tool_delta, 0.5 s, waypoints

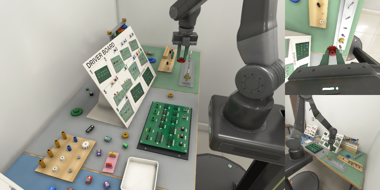R 199 429 853, -1 100 -1, 100 1 -2, 22. Camera 1372, 0 62 79, 100 -1 0

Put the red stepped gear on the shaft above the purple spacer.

R536553525499501522478
